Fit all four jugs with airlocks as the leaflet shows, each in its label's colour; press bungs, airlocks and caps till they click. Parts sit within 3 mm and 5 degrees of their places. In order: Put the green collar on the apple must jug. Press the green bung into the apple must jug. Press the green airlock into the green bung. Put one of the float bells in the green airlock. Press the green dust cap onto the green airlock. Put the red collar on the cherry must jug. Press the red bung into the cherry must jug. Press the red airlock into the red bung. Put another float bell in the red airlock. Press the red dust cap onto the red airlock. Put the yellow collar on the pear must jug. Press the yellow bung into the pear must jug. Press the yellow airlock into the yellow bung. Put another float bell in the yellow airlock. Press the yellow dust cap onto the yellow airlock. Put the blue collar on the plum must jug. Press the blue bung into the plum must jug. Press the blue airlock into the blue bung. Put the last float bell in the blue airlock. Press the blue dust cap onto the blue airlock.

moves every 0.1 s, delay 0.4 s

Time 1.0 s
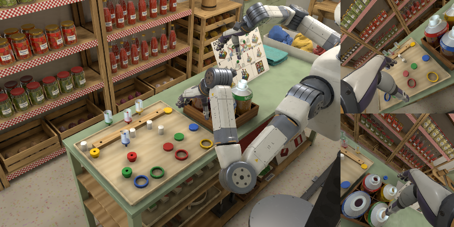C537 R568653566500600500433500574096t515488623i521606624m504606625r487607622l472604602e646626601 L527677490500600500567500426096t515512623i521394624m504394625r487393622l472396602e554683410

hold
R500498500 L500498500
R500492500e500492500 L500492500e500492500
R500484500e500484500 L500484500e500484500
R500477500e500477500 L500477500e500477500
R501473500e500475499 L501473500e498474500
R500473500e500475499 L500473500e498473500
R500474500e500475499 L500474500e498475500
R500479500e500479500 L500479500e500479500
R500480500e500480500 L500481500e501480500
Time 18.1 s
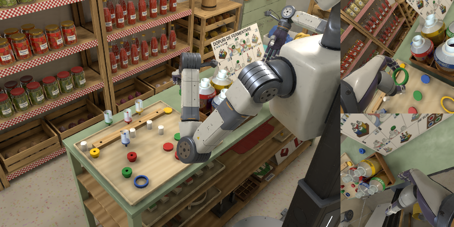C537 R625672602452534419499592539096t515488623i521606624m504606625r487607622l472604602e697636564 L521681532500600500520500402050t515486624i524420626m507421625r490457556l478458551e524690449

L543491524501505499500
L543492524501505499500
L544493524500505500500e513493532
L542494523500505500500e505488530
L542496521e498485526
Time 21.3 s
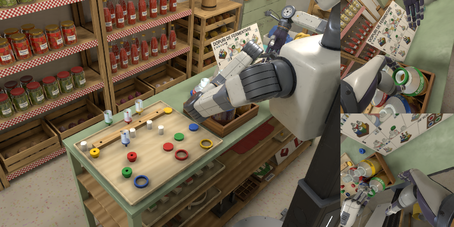C537 R625672602452533419498592539096t515488623i521606624m504606625r487607622l472604602e697636564 L589687564500600500504500400050t515486624i524420626m507422625r490457556l478458551e531676493

L500506500
L500505500
L500504500
L500503500
L500502500
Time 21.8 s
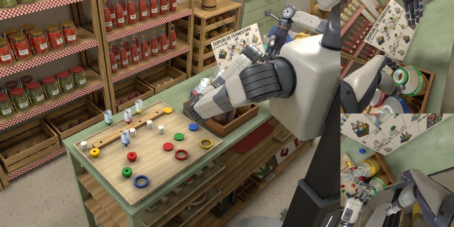C537 R625672602452533419498592539096t515488623i521606624m504606625r487607622l472604602e697636564 L589691564500600500504500400050t515486624i524420626m507422625r490457556l478458551e531677491

L500502500
L500503500
L500503500
L500502500
L500503500
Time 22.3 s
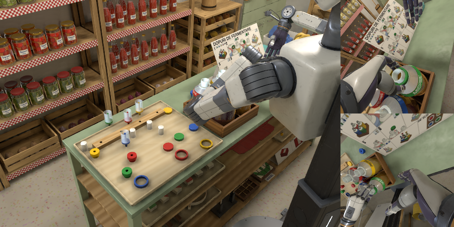C537 R625672602452533419498592539096t515488623i521606624m504606625r487607622l472604602e697636564 L589693564500600500504500400050t515486624i524420626m507422625r490457556l478458551e531678491

hold
L500500500
hold
hold
hold
hold
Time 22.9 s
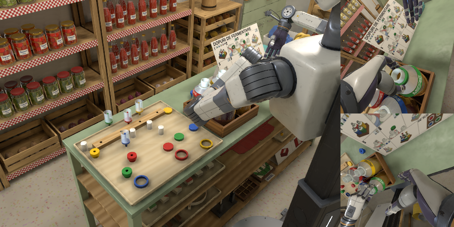C537 R625672602452534419498592539096t515488623i521606624m504606625r487607622l472604602e697636564 L589693564500600501504501400050t515486624i524420626m507422625r490457556l478458551e531678490

hold
Lt500485498i499508499m500507498
Lt500496500i500502500m500502500
Lt500501500i500499500m500499500
Lt500503500i500496500m500497500
Lt500505500i500495500m500494500
Lt500506500i500493500m500492500r500502503l500500503
Li500496500m500495500r500502506l501502505
Lt500502500i500499500r500501504l501503506
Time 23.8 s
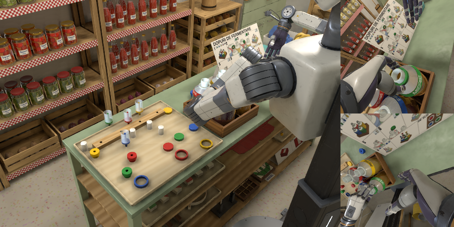C537 R625672602452533419498592539096t515488623i521606624m504606625r487607622l472604602e697636564 L589693564500600500504500400053t515488624i524419626m507420626r490457556l478458551e531678490

Lr500500503l500502503
Lr500500502l500500502
Ll500500502
Lr500500502
Lr500500502
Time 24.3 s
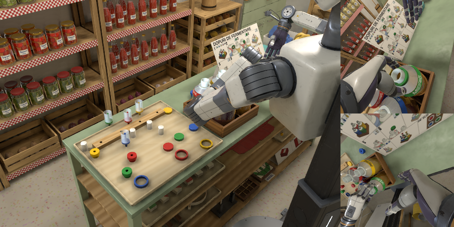C537 R625672602452533419498592539096t515488623i521606624m504606625r487607622l472604602e697636564 L589693564500600500504500400065t515493624i524413626m507413626r490459561l479460556e531678490

Lr500500502l500500501
L500496500r500500502
L500490500
L500481500
L500473500
L497467499
L494465497
L484470493
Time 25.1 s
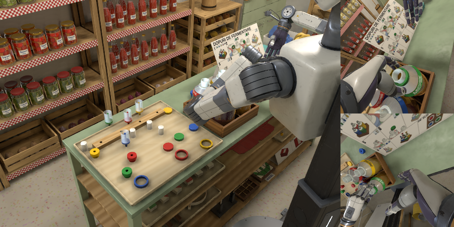C537 R625672602452533419498592539096t515488623i521606624m504606625r487607622l472604602e697636564 L589692564500600500504500400065t515493624i524414626m507413626r490459565l478460559e531677491

L472481489
L461492485
L455497483
L454499482
L456501482e469496466
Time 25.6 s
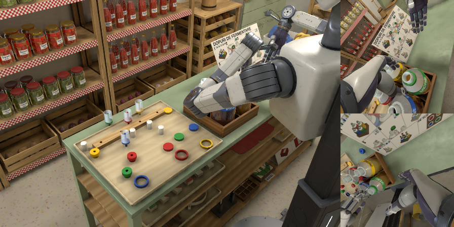C537 R625672602452533419498592539096t515488623i521606624m504606625r487607622l472604602e697636564 L586676563500600500504500400065t515493624i524414626m507413626r490459565l478460559e530672496

L458502482500498500500
L458504480500496500500
L458506478500494500500
L457508477500493500500
L458509477500493500500
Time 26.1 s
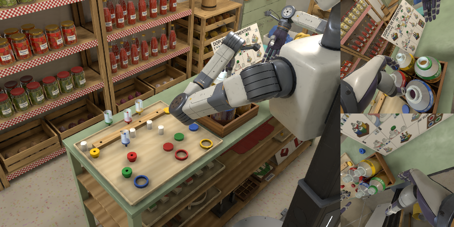C537 R625672602452533419498592539096t515488623i521606624m504606625r487607622l472604602e697636564 L564674555500600500504500400065t515493624i524414626m507413626r490459565l478460559e515671483

L458508477500493500500
L457508477499493500500
L457508477499493500500
L457508477500493500500
L457508477500493500500
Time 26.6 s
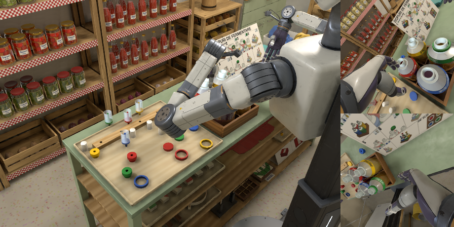C537 R625672602452533419498592539096t515488623i521606624m504606625r487607622l472604602e697636564 L543677545500600501513501401065t515493624i524414626m507413626r490459565l478460559e503670462

L458508476500493500500
L459508476500493500500
L461510473500493500500
L465511469500493500500
L471512467500493501500e501470457
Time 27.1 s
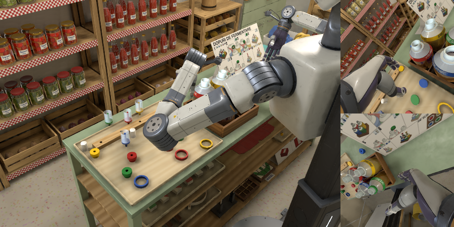C537 R625672602452533419498592539096t515488623i521606624m504606625r487607622l472604602e697636564 L521681534500600500525500403065t515493624i524414626m507413626r490459565l478460559e495662439

L477512467500494501500e513496462
L480513468500494500500e526523466
L477515465500494500500
L473515463499493500500
L472516462499493500500
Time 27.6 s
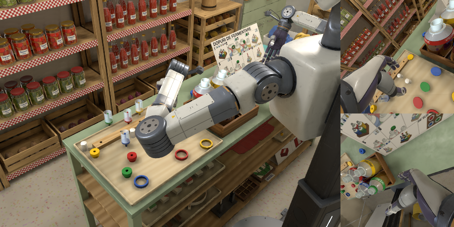C537 R625672602452533419498592539096t515488623i521606624m504606625r487607622l472604602e697636564 L502686520500600501537500407065t515493624i524414626m507413626r490459565l478460559e492646416

L472516463499493500500
L472517463499493501500
L473516463500493501500
L474516463500493500500
L475516463500493500500
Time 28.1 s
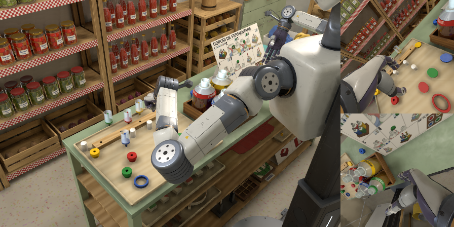C537 R625672602452533419498592539096t515488623i521606624m504606625r487607622l472604602e697636564 L490693503501600501547500411065t515493624i524414626m507413626r490459565l478460559e506656399

L474516462499493500500
L473515462500493501500
L473514462500493500500
L475516462500493500500
L477521466500495500500
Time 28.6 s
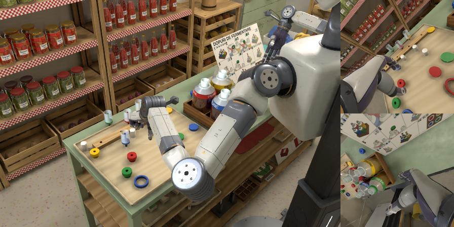C537 R625672602452533419498592539096t515488623i521606624m504606625r487607622l472604602e697636564 L476701484500600501557500418065t515493624i524414626m507413626r490459565l478460559e519660387

L480526471500496501500
L487528482
L494529490
L498523497
L500517499
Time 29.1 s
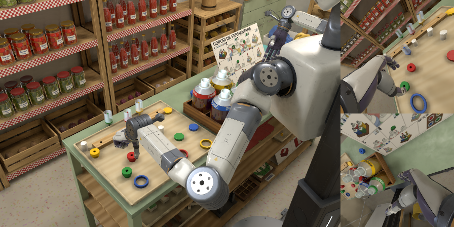C537 R625672602452533419498592539096t515488623i521606624m504606625r487607622l472604602e697636564 L463710466500600501566500425065t515493624i524414626m507413626r490459565l478460559e528660381

L500509500
hold
hold
hold
L500503500499500500500
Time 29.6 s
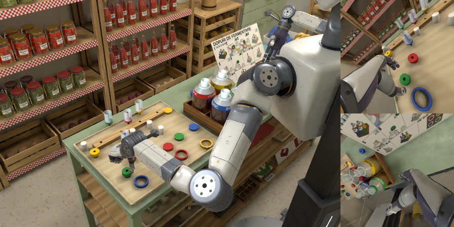C537 R625672602452533419498592539096t515488623i521606624m504606625r487607622l472604602e697636564 L459722461500600501567501426065t515493624i524414626m507413626r490459565l478460559e530663382

L499506500
L499510500
L500512500
L501513500
L500511500
L500508500
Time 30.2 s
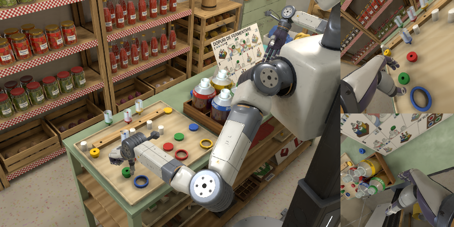C537 R625672602452533419498592539096t515488623i521606624m504606625r487607622l472604602e697636564 L459724460500600500567500426065t515493624i524414626m507413626r490459565l478460559e530664383

L500506500
L500503500
hold
hold
Lt500495500i499504500m500505500
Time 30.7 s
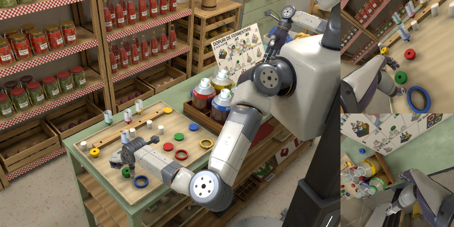C537 R625672602452533419498592539096t515488623i521606624m504606625r487607622l472604602e697636564 L459730460500600500567500426065t515493624i524414626m507413626r490459565l478460559e530666384

hold
Lm500505500
Lt500496500i500504500m500505500
Lt500496500i500504500m500505500
Lt500496500i500504500m500505500
Lt500496500i500505500m500506500
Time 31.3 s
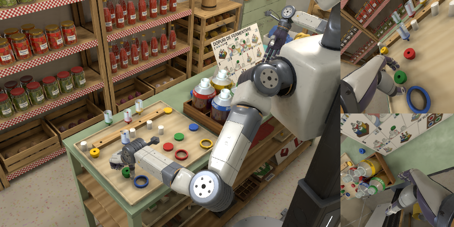C537 R625672602452533419498592539096t515488623i521606624m504606625r487607622l472604602e697636564 L459730460500600500567500426058t515490624i524417626m507417626r490459565l478460559e530666384

Lt500496500i500505500m500506500
Lt500496500i500506500m500506500
Lt500496500i500506500m500506500
Lt500496500i500506500m500506500
Lt500496500i500506500m500506500
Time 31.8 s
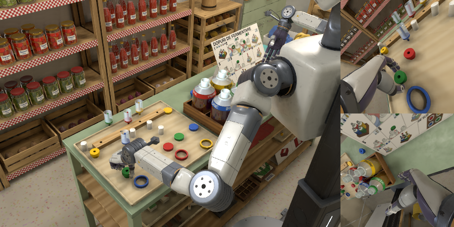C537 R625672602452533419498592539096t515488623i521606624m504606625r487607622l472604602e697636564 L459730460500600500567500426047t515485624i523422626m507424626r490459565l478460559e530666384

Lt500499500i500502500m500501500
Lt501483497i499508498m499507497r500500499l501500499
Lt503467490i498515495m499514493r500500497l501500498
Lt504457483i498521493m499519491
Li498521493r500500497l501500497
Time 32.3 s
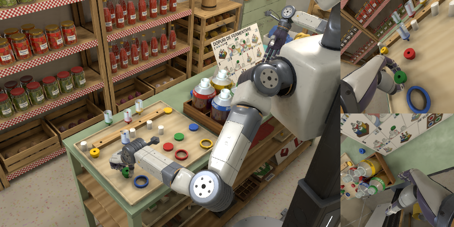C537 R625672602452533419498592539096t515488623i521606624m504606625r487607622l472604602e697636564 L459730461500600500567500426035t515481625i523430626m507432626r490459565l478460559e530666384

Lt505459483i497523492m499520491r500500497
L500497500l500500498
L500491500r500500497l500500498
L500482500
L500473500i498524492r500499497l500499498
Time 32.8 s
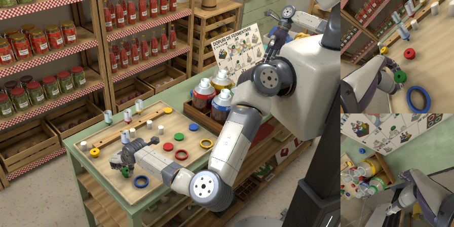C537 R625672602452533419498592539096t515488623i521606624m504606625r487607622l472604602e697636564 L459730460500600500567500426031t514478624i524431626m506433625r490459563l479460557e530666384

L501465500500500499500
L501458500
L504456504500501500500m501519492r499499498l500499498
L508460512500502500500e497500502
L514468521500504500500
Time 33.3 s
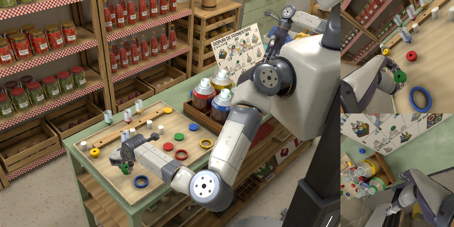C537 R625672602452533419498592539096t515488623i521606624m504606625r487607622l472604602e697636564 L459724460499600500567500426031t515478624i523431626m504434625r490459559l479460554e530664383

L519476530500505500500
L524481536500507500500
L526483539500507499500
L526483539500507499500
L526484539500507499500
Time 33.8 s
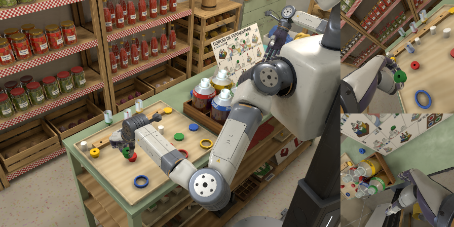C537 R625672602452533419498592539096t515488623i521606624m504606625r487607622l472604602e697636564 L462704465500600500565500424030t515478624i523431626m505434625r490458556l478459551e528661382

L527484539500507500500
L527485539500507500500
L528486539500507500500
L527486540500507499500
L526486540500507499500
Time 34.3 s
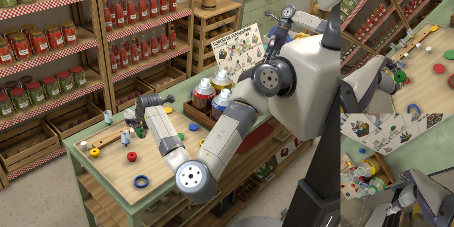C537 R625672602452533419498592539096t515488623i521606624m504606625r487607622l472604602e697636564 L475695483500600500556500417030t515478624i523431626m505434625r490458556l478459551e519660388

L526485539501507500500
L527485537501506500500
L526484535501506500500e468467532
L523485532500506499500
L522487528500506499500
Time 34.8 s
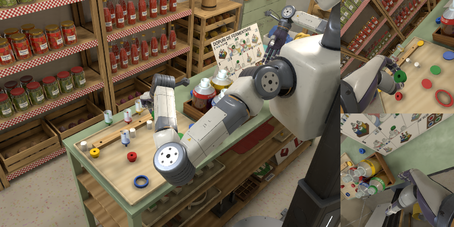C537 R625672602452534419498592539096t515488623i521606624m504606625r487607622l472604602e697636564 L489688503500600499545499411030t515478624i523431626m505434625r490458556l478459551e504654400

L521489526500505499500
L526490526501505499500
L533490526501506500500
L540492526501507500500
L543494526500507500500
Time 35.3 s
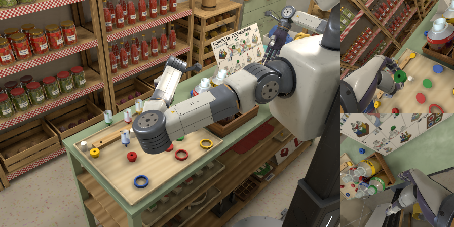C537 R625672602452533419498592539096t515488623i521606624m504606625r487607622l472604602e697636564 L502681519500600499536499407030t515477624i523431626m505434625r490458556l478459551e490640416

L544495526500507500500
L543495525500507500500
L544495525500507500500
L544495525500507500500
L543494525500507500500
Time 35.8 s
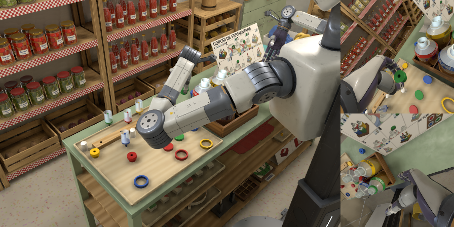C537 R625672602452534419499592539096t515488623i521606624m504606625r487607622l472604602e697636564 L519677532500600500526500403030t515477624i523431626m505434625r490458556l478459551e492656437

L543494524500507500500
L543495523500507499500t504460483i497525491r500499499
L543495523500507499500
L543496523501505500500
L543497522501503500500
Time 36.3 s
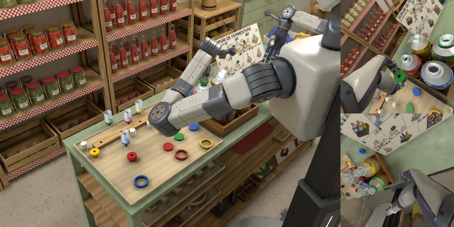C537 R625672602452534419499592539096t515488623i521606624m504606625r487607622l472604602e697636564 L541674544500600499514499401030t515477624i523431626m505434625r490458556l478459551e500665463

L545500521500502500500
L545501519
L545503518
L542504518
L535509515
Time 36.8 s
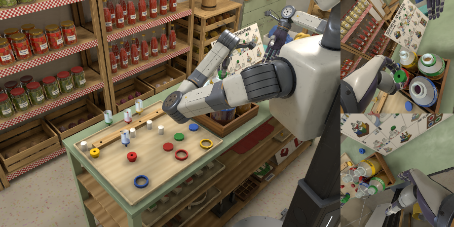C537 R625672602452534419499592539096t515488623i521606624m504606625r487607622l472604602e697636564 L563672555500600500504500400030t514477624i523431626m505434625r490457556l478459551e512668484

L523515510
L511519505
L504519502
L501514501
hold
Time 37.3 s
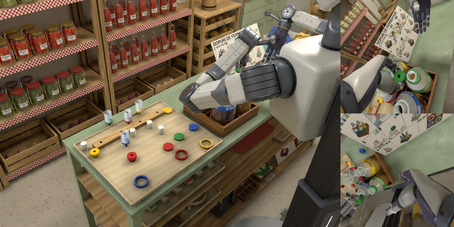C537 R625672602452533419498592539096t515488623i521606624m504606625r487607622l472604602e697636564 L585674564500600499503499400030t514477624i523431626m505434625r490457556l478459551e528669498

hold
hold
hold
hold
L500500499501500499500
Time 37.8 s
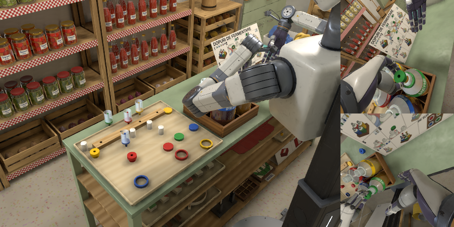C537 R625672602452534419498592539096t515488623i521606624m504606625r487607622l472604602e697636564 L588681565500600499503499400030t514477624i523431626m505434625r490457556l478459551e530672497

L501501498502500498500
L501501497502500498500
L501502498
L500502499
L500504500
L500504500
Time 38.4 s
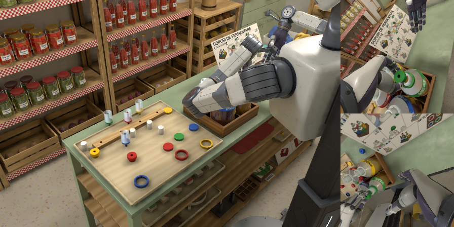C537 R625672602452533419498592539096t515488623i521606624m504606625r487607622l472604602e697636564 L588681565502600501503501400030t514477624i523431626m505434625r490457556l478459551e529672496

L500504500
L500503500
L500503500
L501504500
L501504500
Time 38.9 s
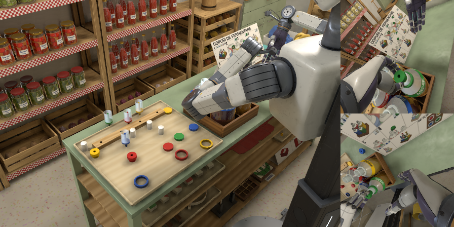C537 R625672602452533419498592539096t515488623i521606624m504606625r487607622l472604602e697636564 L588683565503600502503501400030t514477624i523431626m505434625r490457556l478459551e529674494

L501505500
L500505499
L500506499
L500499500
Lt503460484m501519493
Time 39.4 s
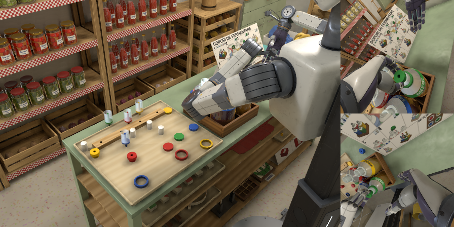C537 R625672602452533419498592539096t515488623i521606624m504606625r487607622l472604602e697636564 L588684565503600502503502400030t514477624i523431626m505434625r490457556l478459551e529674494

hold
hold
hold
L501498500
L501499499
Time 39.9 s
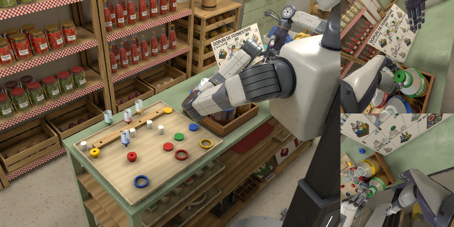C537 R625672602452533419498592539096t515488623i521606624m504606625r487607622l472604602e697636564 L588685565502600501503501400030t514477624i523431626m505434625r490457556l478459551e529674494

hold
L501501498
Lt505460483
L501502499
hold
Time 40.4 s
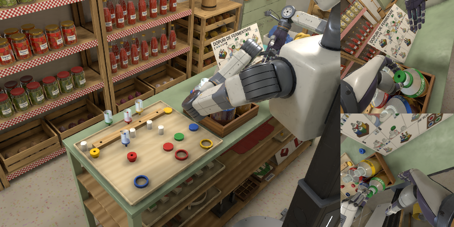C537 R625672602452533419498592539096t515488623i521606624m504606625r487607622l472604602e697636564 L588685565502600502503501400030t513477624i523431626m507433626r490457556l478459551e529674494

L501503499
L501504499t506460483m499520491
hold
L501504499
L501505499
L501506499t508460483
L501506499
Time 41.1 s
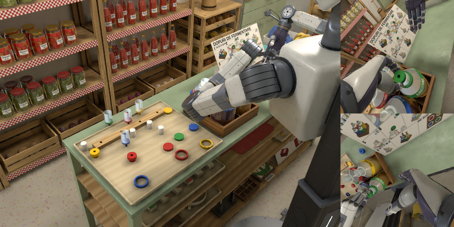C537 R625672602452534419498592539096t515488623i521606624m504606625r487607622l472604602e697636564 L588685565503600502503502400030t512477624i523431626m506433626r490457556l478459551e529675493

L501507499
hold
L502508499
hold
L501508499
L501508499
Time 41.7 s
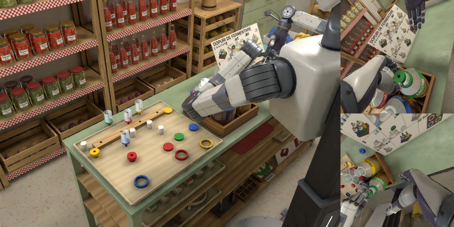C537 R625672602452534419498592539096t515488623i521606624m504606625r487607622l472604602e697636564 L588685565503600502503502400030t513477624i523431625m506433625r490457556l478459551e529675493

L501509499
hold
L501510499t509459483m499519492
hold
hold
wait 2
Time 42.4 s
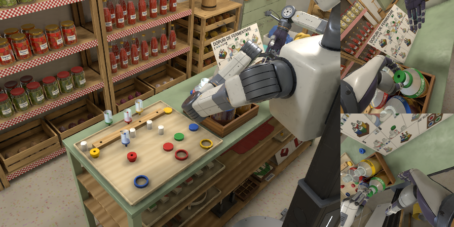C537 R625672602452534419498592539096t515488623i521606624m504606625r487607622l472604602e697636564 L588686565503600503503503400030t513478624i523431625m506434625r490457556l478459551e529675493

hold
L501508499
L501509499
hold
L501510499
hold
L501511499
hold
L501512499t505459483i498522492m500519491
L501513499
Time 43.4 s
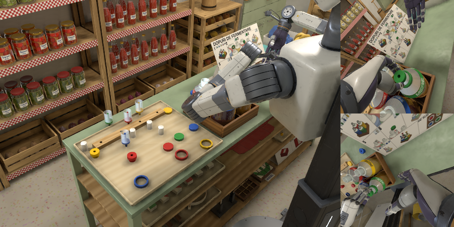C537 R625672602452534419498592539096t515488623i521606624m504606625r487607622l472604602e697636564 L588687565503600503503503400030t515478624i523431625m506434625r490457556l478459551e529675492

hold
L501513499
L501514499
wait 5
L501513498
L501512499
L501511499
L502509499
L502508499
L502507499
L501506499
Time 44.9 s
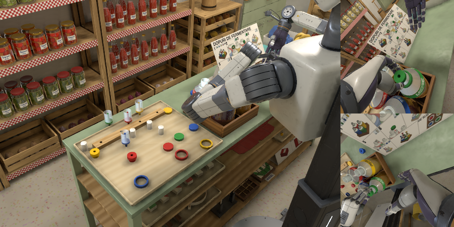C537 R625672602452534419498592539096t515488623i521606624m504606625r487607622l472604602e697636564 L588687565503600503504503400030t515478624i524432625m507434624r490457556l478459551e529676492

L501505499
L501504499
L502503499
hold
L501503499
L501502499
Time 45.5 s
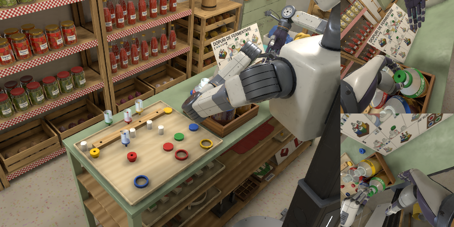C537 R625672602452534419498592539096t515488623i521606624m504606625r487607622l472604602e697636564 L588687565503600502504502400030t515478624i524432625m507434624r490457556l478459551e529675492

hold
L501501499
hold
L501500499
hold
hold
L502499499
hold
L502498499
L501498499
hold
hold
L500499499
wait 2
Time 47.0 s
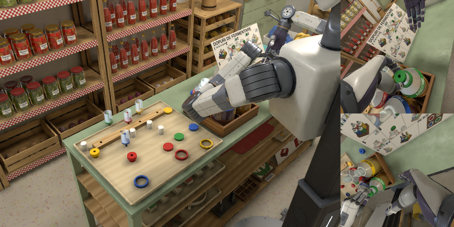C537 R625672602452533419498592539096t515488623i521606624m504606625r487607622l472604602e697636564 L588687565502600501503501400030t515478624i524431625m507434624r490457556l478459551e529675493

hold
Lt503474492i498514496m499513495
Lt500495499i500502499m500502499
Lt500502500i500498500m500498500
L501500500t500504500i500496500m500496500
Lt500508500i499493500m500493500r500501501l500501501
Lt500517499i500480500m500480500r500501502l501502503
Lt500513500i500486500m499482500r500500505l501502505
Lt500507500i500492500m499488500r500501504
Lm499498500r500501507
Lt500498500l500500502
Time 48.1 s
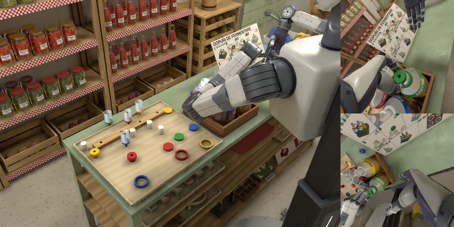C537 R625672602452533419498592539096t515488623i521606624m504606625r487607622l472604602e697636564 L589686565503600502503502400039t515482624i524427625m507430625r490458556l478459551e529675493

Lr500501505
Lr500500502l500500502
Ll500500502
hold
Ll500500502
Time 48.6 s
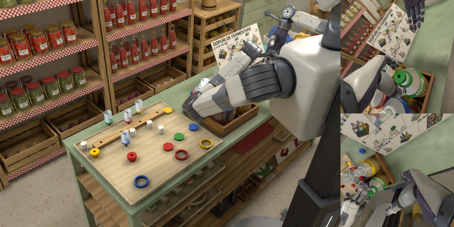C537 R625672602452533419498592539096t515488623i521606624m504606625r487607622l472604602e697636564 L589686565503600502503501400066t515494624i524413625m506413625r490460564l479461556e529675493

L500499500
L500494500
L500487500
L500478500
L499472500
L492472499500499500500
L481475497500498500500
